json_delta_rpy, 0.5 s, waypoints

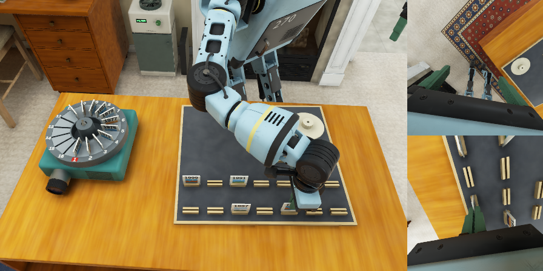R 582 -415 68, 0 0 -100, -83 55 0, 2. L 407 145 284, 0 0 -100, 0 -100 0, 110. Base. Camera 736 -804 818, -50 34 -80, 56 83 0

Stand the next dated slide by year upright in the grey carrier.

{"right": {"position": {"x": -10.3, "y": -8.3, "z": 76.7}, "rotation": {"roll": 0.3, "pitch": -0.4, "yaw": -0.1}, "grip": 0.00}, "left": {"position": {"x": -0.1, "y": 0.1, "z": 0.1}}, "base": {"forward": 0.4, "left": 0.4, "turn_left": 0.0}}
